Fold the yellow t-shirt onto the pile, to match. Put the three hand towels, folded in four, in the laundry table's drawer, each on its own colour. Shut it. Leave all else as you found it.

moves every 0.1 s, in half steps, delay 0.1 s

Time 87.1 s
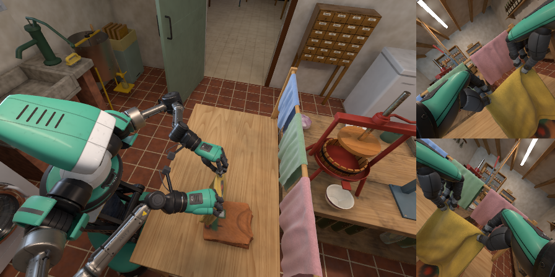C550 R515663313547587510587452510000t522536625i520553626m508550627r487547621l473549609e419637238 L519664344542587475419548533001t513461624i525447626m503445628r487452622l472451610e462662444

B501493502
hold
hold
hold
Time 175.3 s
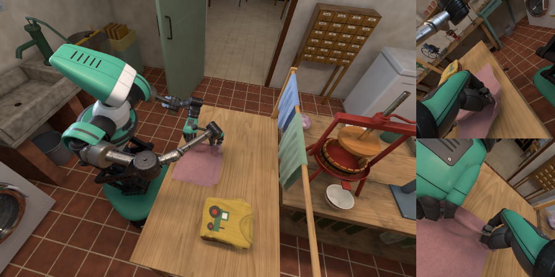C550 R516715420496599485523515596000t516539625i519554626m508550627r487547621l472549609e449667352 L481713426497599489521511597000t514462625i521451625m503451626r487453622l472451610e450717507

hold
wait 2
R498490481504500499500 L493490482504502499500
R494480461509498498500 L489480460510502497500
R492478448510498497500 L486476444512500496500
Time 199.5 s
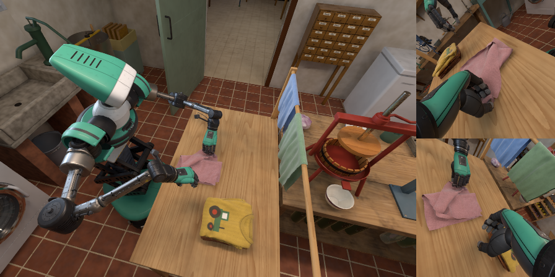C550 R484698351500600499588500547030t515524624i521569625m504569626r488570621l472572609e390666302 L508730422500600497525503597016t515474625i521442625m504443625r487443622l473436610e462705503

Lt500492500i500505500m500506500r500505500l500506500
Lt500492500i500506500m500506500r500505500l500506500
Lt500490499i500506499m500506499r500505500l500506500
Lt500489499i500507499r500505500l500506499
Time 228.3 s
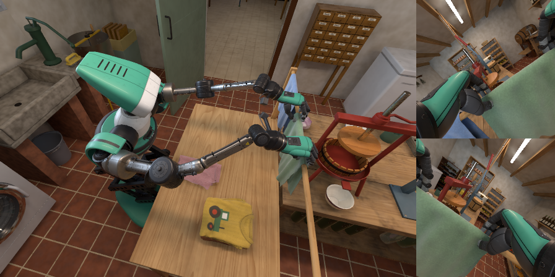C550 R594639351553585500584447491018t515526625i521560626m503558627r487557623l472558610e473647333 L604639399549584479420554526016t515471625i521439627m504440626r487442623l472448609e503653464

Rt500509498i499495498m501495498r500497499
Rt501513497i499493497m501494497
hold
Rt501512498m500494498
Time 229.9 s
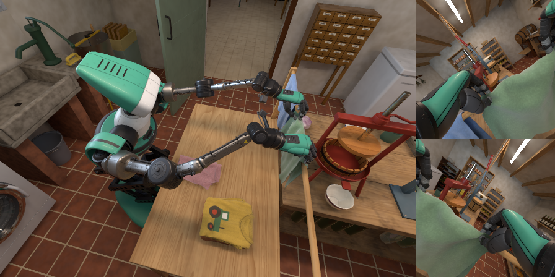C550 R592637351553585500584447491002t516537623i521553625m504555626r487554622l473551609e472646332 L602637399549585479419553526002t516462623i521446625m504445624r488445622l472448609e503652464

R497494502 L496494501r500501500
R496494501t500503499i500498499r500499500 L496494501i500504499
R496492501t500504499i500497499m500497499l500499500 L497494500
R496492501 L496494501r500501500
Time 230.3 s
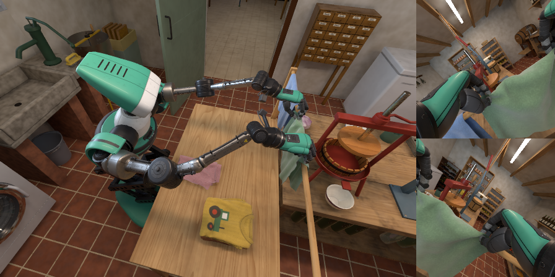C550 R592636351553585500585447491001t515537623i520553625m504553625r487553622l473550609e472646332 L601636400549585479419553526001t515462623i521447625m505445624r488446622l472448609e503652464

R494494502r500499500 L496492501
R496494501 L497494502
R496494501 L496494501r500501500
Rm501498499r500499500 L497496500
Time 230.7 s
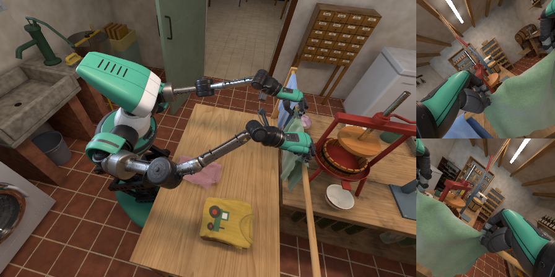C550 R591635351553585500585447491000t515537623i521553625m504552625r487552622l473549609e472645332 L601635400549585479419553526001t515462623i521447625m505445624r488447622l472448609e503651465

hold
hold
Rr500499500 Lr500501500
hold
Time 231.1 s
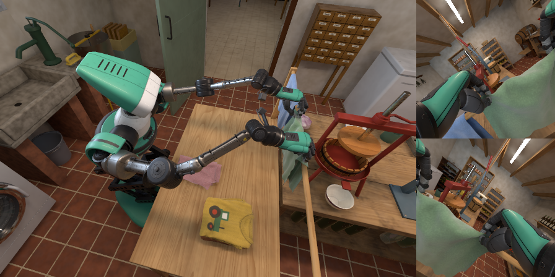C550 R591634351553585500585447491000t515537623i521553625m504552625r487551622l473549609e472645332 L601634400549585479419553526001t515462623i521447625m505445624r488448622l472448609e503651465

hold
Rr500499500
Lr500501500
hold
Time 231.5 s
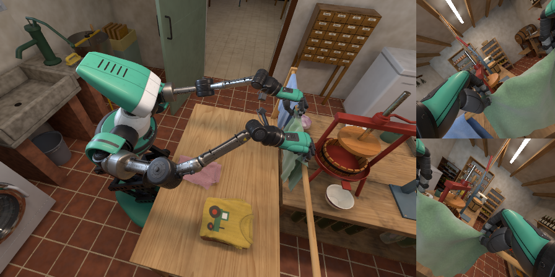C550 R591634351553585500585447491000t515537623i521553625m504552625r487550622l473549609e472645332 L601634400549585479419553526001t515462623i521447625m505445624r488449622l472448609e503651465

Rr500499499
hold
Lr500501500
hold
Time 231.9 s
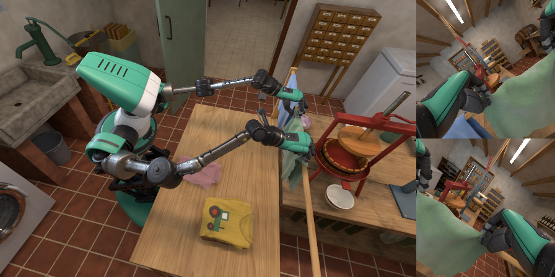C550 R591634351553585500585447491000t515537623i521553625m504552625r487549621l473549609e472645332 L601634400549585479419553526001t515462623i521447625m505445624r488450622l472448609e503651465

hold
R498496497 L498496504
R495492494500500497500t501508498i500495498m500496499 L498492507499500498500t501492497i499506498m500502500r500501499
R493488495t501513496i500492497m500495498e490490487 L496488508t501487495i499508497m500504499r500502499
R493488498499500496500t501514495e491494492 L495486504499500496500t501486495i499509497
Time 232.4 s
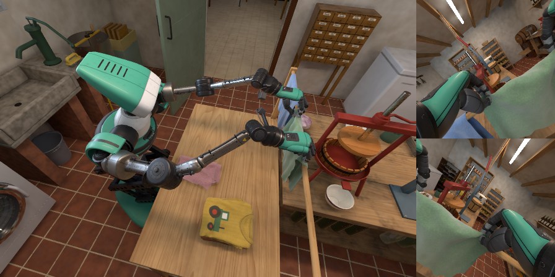C550 R590634351554584500584446491000t516537623i521553625m504552625r487549621l473549609e471645331 L601634401549584478420554526000t515462623i521447625m504445624r488451621l472448609e503651465

R493484501i499491497r500499500 L493484501l500501500
R494482502499500496500t501514495m500494498 L493482501499500496500
R493476501498500494500 L493476501498500494500t501485495m500503499
R491468502498500491500t501515495i499490497 L493468501498500491500l501501500
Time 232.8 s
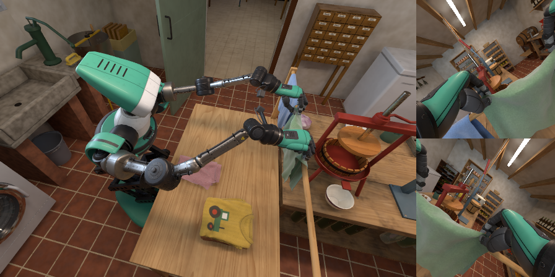C550 R589630351556583499582444492000t516537624i521553625m504551626r487548621l473549609e470644330 L600630401552583478421556526000t515462623i521448625m504446624r488452621l472449609e503651466

R488456502498500488500i499489496m501494497 L491458502498500488500i500510497m500504499
R488450502497500487500t501516494 L487448503497500487500i500510496l500501500
R487444503497500487500 L485442504497500487500t501484494i499511496l500501500
R487440506496500485500 L485442504498500484500m500504498l500501500
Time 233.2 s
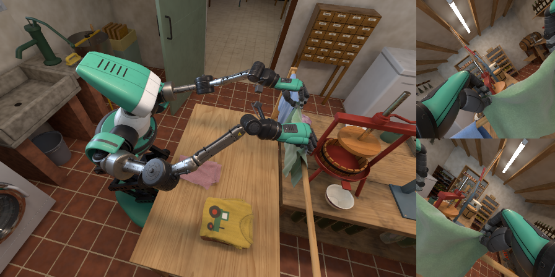C550 R588622351562578497578438493000t515537624i520552626m504550626r487548621l473549609e469642329 L598621401558578476426563525000t516462624i522448626m504447625r488452621l472450609e503649467

R485438504498500484500 L485442504498500484500
R485442504498500484500e489480496 L485442504496500485500
R483444504496500485500 L481442502496500485500
R480444503496500485500 L478444502496500485500e494484512
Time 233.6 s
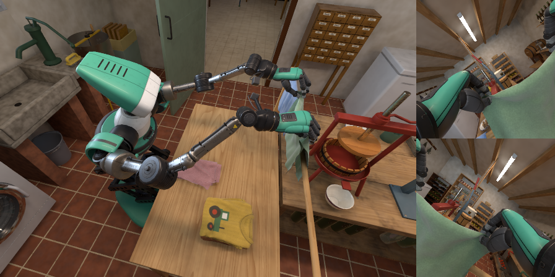C550 R585609352570571496571429494000t515537624i520552626m505550626r487548621l473549609e467639329 L596609402566571475433570523000t515462624i521448626m504447624r488452621l473451609e502646468

R475442504498500484500 L475440507498500484500
R471442505498500484500 L472440510498500484500
R468442505497500487500 L469442509496500485500
R467446506497500487500 L468448508497500487500
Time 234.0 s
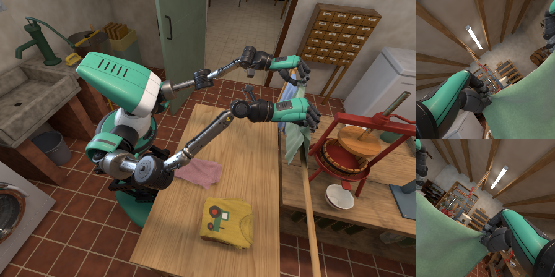C550 R581599352577564495564423495000t515537624i520553626m505550626r487548621l473549609e465636327 L591598403572564474440577522000t515462624i521448626m504447624r488452621l473451609e501643470

R468454508497500490500 L468456505498500491500
R469464507499500493500 L468462505498500494500
R468470508 L467472506
R463478509 L465478507
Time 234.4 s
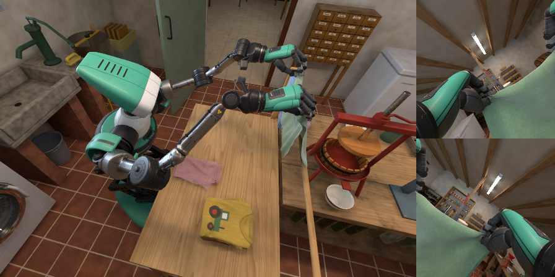C550 R574588354581558494558418497000t515537624i520553626m505550626r487548621l473549609e463634325 L584588404577558472446582520000t515462624i521448626m504447624r488452621l473451609e500641472

R462482510 L463482509
R461486508e482490484 L461484508
R462486507e480488485 L461486508
R464488506 L463488509
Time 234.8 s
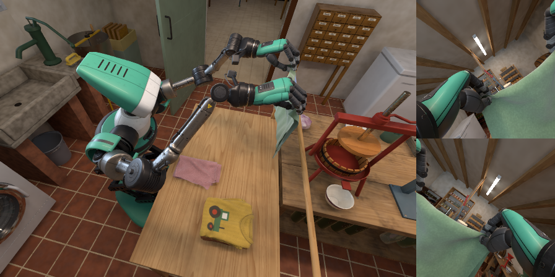C550 R566585356582557494557418497000t515537624i520553626m505550626r487548621l473549609e460632322 L577585406577558472446582520000t515462624i521448626m504447624r488452621l473451609e499640475

R471490508 L469490507
R477492506 L477494506
L488496504
L496498501
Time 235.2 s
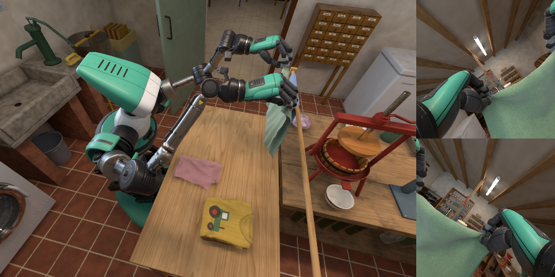C550 R561583357582558494557418496000t515537624i520553626m505550626r487548621l473549609e457631320 L571583407577557472446582520000t515462624i521448626m504447624r488452621l473451609e499640477

R498500501
hold
hold
R500498500
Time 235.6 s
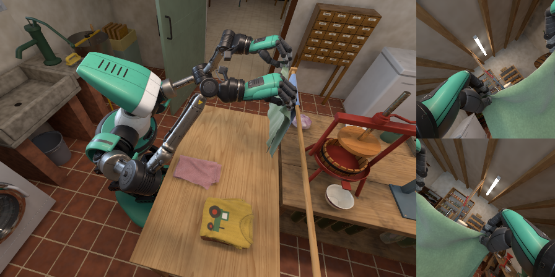C550 R560583357581558494558418497000t515537624i520553626m505550626r487548621l473549609e457631320 L571583407577558472446582520000t515462624i521448626m504447624r488452621l473451609e499640478

hold
hold
hold
hold
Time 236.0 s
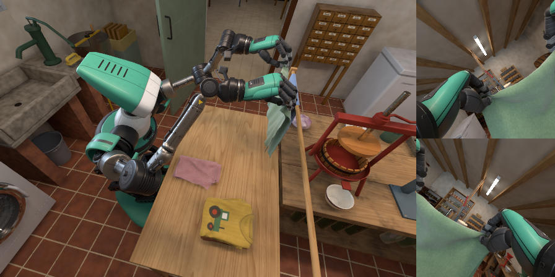C550 R561583357581558494558418497000t515537624i520553626m505550626r487548621l473549609e457631320 L571583407577558472446582520000t515462624i521448626m504447624r488452621l473451609e499640478

hold
hold
B499502500
B497507500
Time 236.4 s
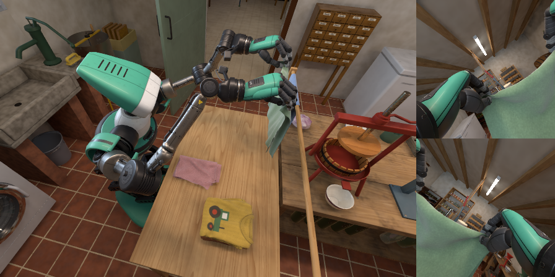C550 R561583357581558494558418497000t515537624i520553626m505550626r487548621l473549609e457631320 L571583407577558472446582520000t515462624i521448626m504447624r488452621l473451609e499640478

B493514500
B490521500
B487527500
B484533501
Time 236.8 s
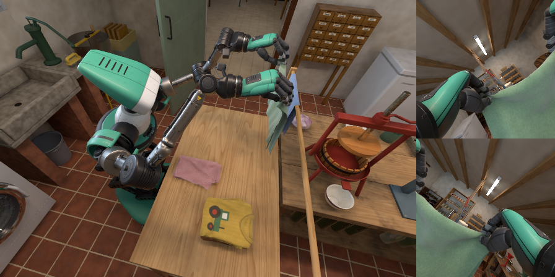C550 R559583363581558494558418496000t515537624i520553626m505550626r487548621l473549609e456631325 L569583414577558473446582520000t515462624i521448626m504447624r488452621l473451609e498640483

B481538501
B479543500
B477547500
B475550500
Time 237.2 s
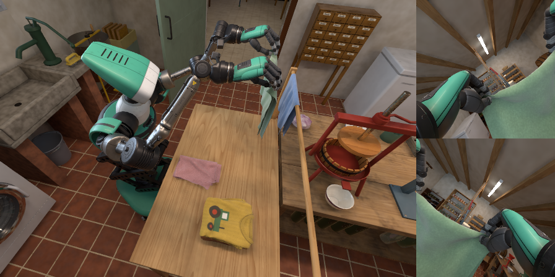C550 R555583381581558494558418497000t515537624i520553626m505550626r487548621l473549609e452631342 L565583432577558473446582520000t515462624i521448626m504447624r488452621l473451609e494640499

B474552501
B474554501
B473555501
B473554500
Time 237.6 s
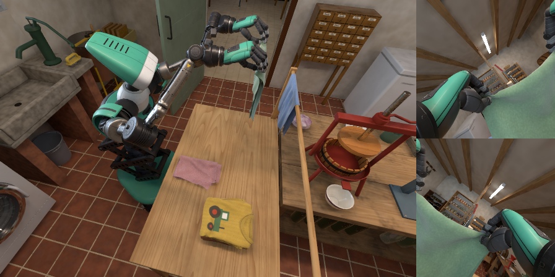C550 R549583405581558494558418497000t515537624i520553626m505550626r487548621l473549609e446631365 L559583456577558473446582520000t515462624i521448626m504447624r488452621l473451609e488640523

B474553500
B475551500
B476548501
B478544501
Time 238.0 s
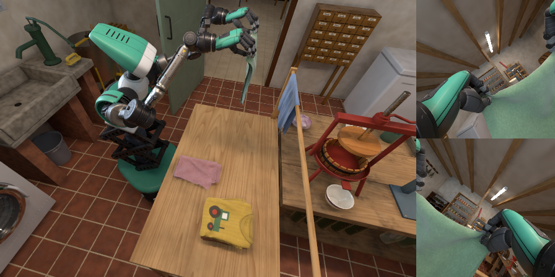C550 R543583429581558494558418497000t515537624i520553626m505550626r487548621l473549609e440631388 L553583479577558473446582520000t515462624i521448626m504447624r488452621l473451609e482640546

B481540500
B483535500
B486529501
B489523501
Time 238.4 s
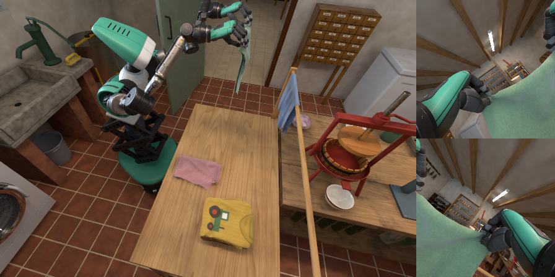C550 R539583446581558494558418497000t515537624i520553626m505550626r487548621l473549609e436631406 L549583497577558473446582520000t515462624i521448626m504447624r488452621l473451609e477640564

L499500496502500499500 B493516500
L501500494 B496509500
hold
hold
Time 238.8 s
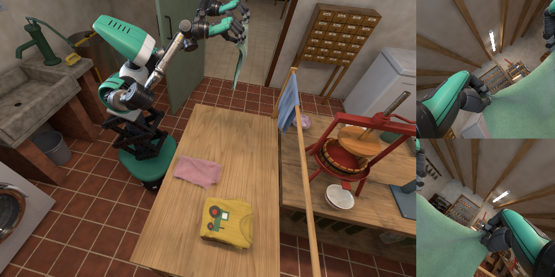C550 R538583453581558494558418497000t515537624i520553626m505550626r487548621l473549609e434631414 L548583504577557473446582520000t515462624i521448626m504447624r488452621l473451609e475640572

hold
hold
hold
hold
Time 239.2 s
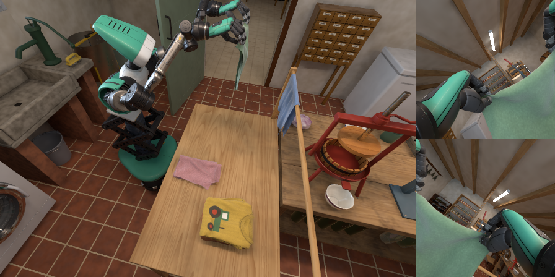C550 R538583452581558494558418497000t515537624i520553626m505550626r487548621l473549609e434631414 L548583503577557473446582520000t515462624i521448626m504447624r488452621l473451609e475640572

hold
hold
hold
hold
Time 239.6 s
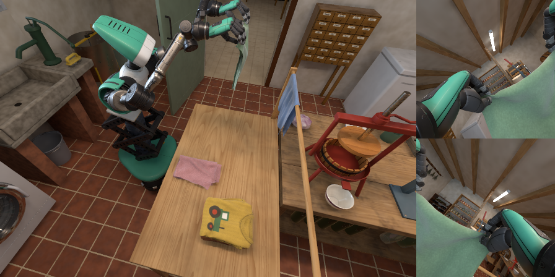C550 R538583452581558494558418497000t515537624i520553626m505550626r487548621l473549609e434631414 L548583503577557473446582520000t515462624i521448626m504447624r488452621l473451609e475640572

hold
R508520494500500503500 L508520501500500503500
R517542489501500504500 L520542499501500504500
R529564485502500509500 L530564496502500509500
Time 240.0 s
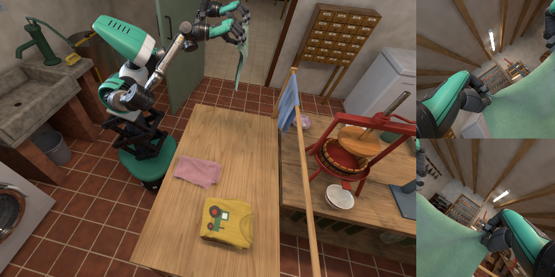C550 R539586451581559494559419497000t515537624i520553626m505550626r487548621l473549609e434632414 L549586503577558473445581520000t515462624i521448626m504447624r488452621l473451609e476640573

R534574488503500510500 L534574491503500510500
R535582490503500510500 L537580491503500510500
R535584490503500510500e504530486 L537584491503500510500
R535586490502500512500 L534586491502500512500e507536509
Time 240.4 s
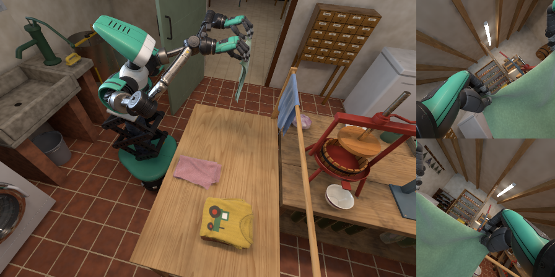C550 R546601449577564495564423495000t515537624i520553626m505550626r487548621l473549609e436638411 L556601501573564474440577522000t515462624i521448626m504447624r488452621l473451609e478648574

R535588493502500512500 L532588489502500512500e506534508
R531584493503500510500 L531584491503500510500e505534506
R528580493502500509500 L528578493502500509500e505534503
R523578494502500509500 L525576496502500509500e505530503
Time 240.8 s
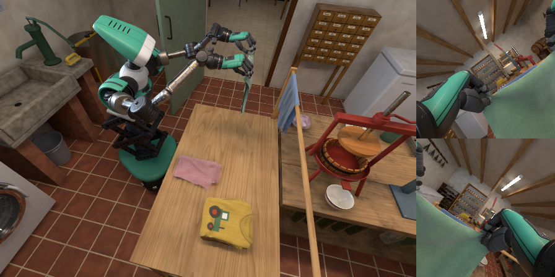C550 R552617448572569496569428494000t515537624i520553626m505550626r487548621l473549609e438644409 L562617499568569475435572523000t515462624i521448626m504447624r488452621l473451609e480655575

R520572497502500509500 L522572495502500509500
R517572496503500510500 L519574495503500510500
R517576496502500512500 L516576495503500510500
R517576496502500509500 L516578498502500509500
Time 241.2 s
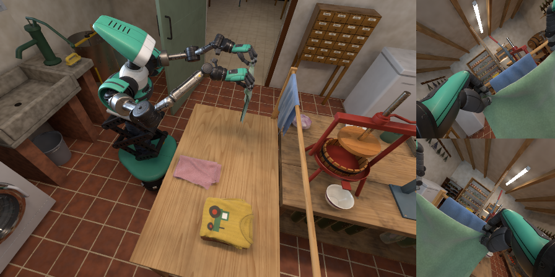C550 R556633447568574497573432493000t515537624i520553626m505550626r487548621l473549609e439650408 L567633498563574476430568524000t515462624i521448626m504447624r488452621l473451609e480661576

R517574496502500509500 L516576498502500509500
R515572496502500509500e503520498 L516572498500500510500
R515568496502500509500 L515566496502500509500
R512560496502500509500 L513560497502500509500
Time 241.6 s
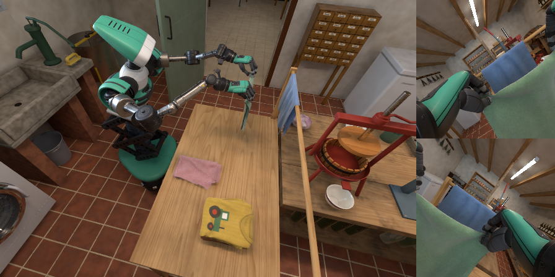C550 R560651446562578499578438492000t515537624i520553626m505550626r487548621l473549609e440655408 L570651498558579477425562524000t515462624i521448626m504447624r488452621l473451609e481668576

R510556497502500509500 L510554497502500506500e500516500
R509544498 L509544498501500504500e500510503
R507534499501500504500 L504532499501500504500
R503516500 L503516500
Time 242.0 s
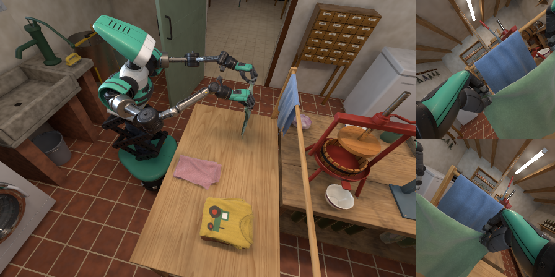C550 R562661445558581499581442492000t515537624i520552626m505550626r487548621l473549609e441659408 L572661497555581478423559525000t515462624i521448626m504447624r488452621l473451609e480672576

R500506500
hold
hold
hold
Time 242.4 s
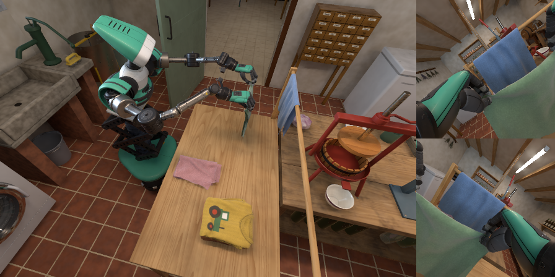C550 R562663445557582500582443492000t515537624i520552626m505550626r487548621l473549609e442660408 L573663497553582478422558525000t515462624i521448626m504447624r488452621l473451609e480672576

hold
hold
hold
hold
hold
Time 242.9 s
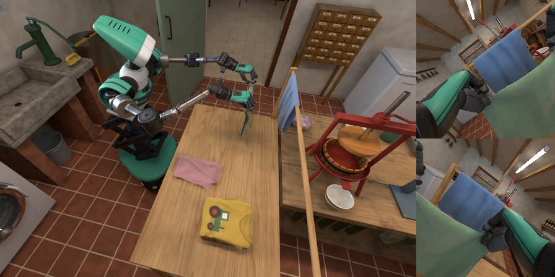C550 R562663445557582500582443492000t515537624i520552626m505550626r487548621l473549609e442660408 L573663497553582478422558525000t515462624i521448626m504447624r488452621l473451609e480672576

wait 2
R491512502 L491514502501500502500
R481526502500500503500 L483528504501500504500
R475538504501500504500 L474540506501500504500
R472540507502500506500 L472540507501500504500
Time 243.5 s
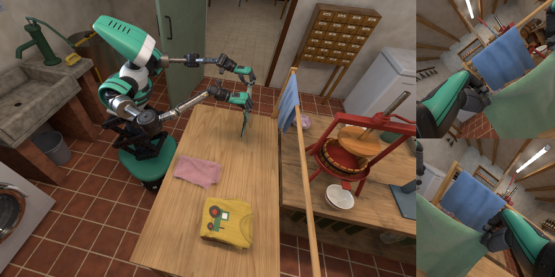C550 R560667445556583499582444492000t515537624i520552626m505550626r487548621l473549609e441661407 L570667498552583479421556525000t515462624i521448626m504447624r488452621l473451609e480674578

R468544508502500506500 L469544507501500504500
R465542507501500504500e481510479 L468544508501500507500
R465542507501500504500 L465542507
R465538507501500504500 L465538507501500504500
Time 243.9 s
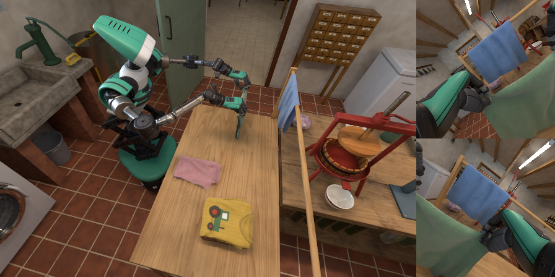C550 R554676447554584500584446491000t515537624i520552626m505550626r487548621l473549609e437665403 L564676499549585479419553526000t515462624i521448626m504447624r488452621l473451609e478679583

R463538509501500504500 L462538507501500504500
R461536508501500504500 L461536508
R459536510 L458536508501500504500
R458536508501500504500 L456536509e485510530
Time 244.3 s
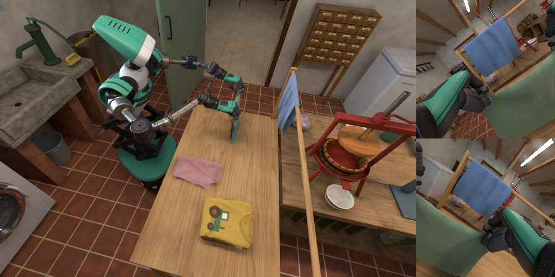C550 R546684449552586501585449491000t515537624i520552626m505550626r487548621l473549609e433668399 L556684501548586480418552526000t515462624i521448626m504447624r488452621l473451609e476683588

R458536508 L458534511
R458534511 L458534511501500502500
R458534511500500503500 L456534509501502504500
R458534511e478506485 L455534508
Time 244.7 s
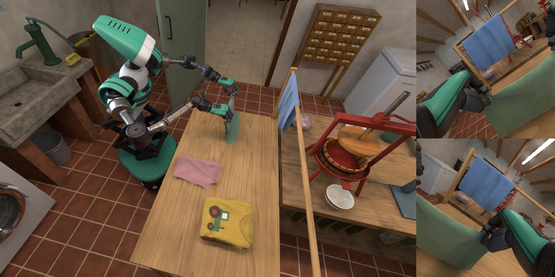C550 R537691451550586501586450490000t515537624i520552626m505550626r487548621l473549609e429671395 L547691503546586480418550526000t515462624i521448626m504447624r488452621l473451609e472686594

R456534509500500503500 L456534509
R453532509 L456532509501500502500
R453532509 L456532509
R455532508500500503500 L455532508
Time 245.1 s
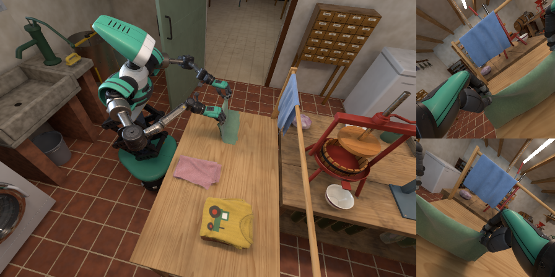C550 R528698453549587501587451490000t515537624i520552626m505550626r487548621l473549609e424673393 L538698505545587480417549527000t515462624i521448626m504447624r488452621l473451609e468689599

R456532509 L455532508500500503500
R458532511502500503500 L456532509
R458530511 L459532510
R459530510500500503500 L459530510502500503500e485502520
